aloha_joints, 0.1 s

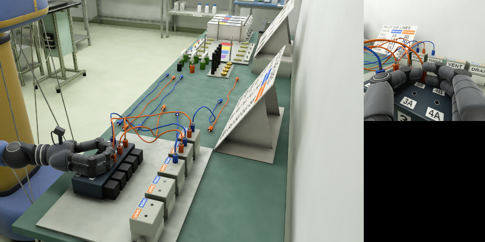R joints 38 70 -90 89 49 5 162, 805 -551 82, 95 30 -1, 30 -95 5, 1, tips 0 -15 159, 15 4 161, -15 12 160. Torso joints 849. Camera 1176 -1233 622, -22 84 -49, 97 26 2
[0.657, 1.216, -1.577, 1.546, 0.859, 0.095, 2.830, 0.00, 0.000, -0.015, 0.159, 0.015, 0.004, 0.161, -0.015, 0.012, 0.160, 0.849]

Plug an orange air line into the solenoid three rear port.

[0.651, 1.209, -1.575, 1.536, 0.874, 0.102, 2.837, 0.00, 0.000, -0.003, 0.150, 0.015, -0.002, 0.154, -0.015, 0.004, 0.154, 0.849]
